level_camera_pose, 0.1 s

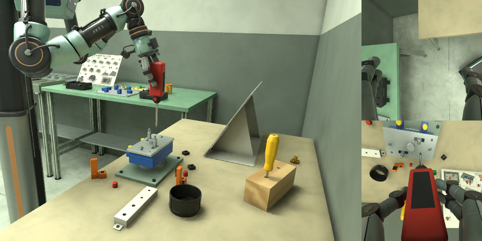R -74 122 854, 36 93 -5, 20 -2 98, 35, tips 0 -26 144, 12 27 146, -12 27 146. L -163 78 1419, 45 88 12, -42 33 -85, 126, tips 0 75 145, 12 -74 147, -12 -74 147. Base. Camera 418, 1 28 96, 100 -5 0
R481531464536593495520498598035t500500500i500500500m500500500 L459519605545588512458533415126t500500500i500500500m500500500 B500500500

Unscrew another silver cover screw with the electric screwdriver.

R484533470537593498513498599021t500528488i500475491m500476492 L459520605545588512458533415126
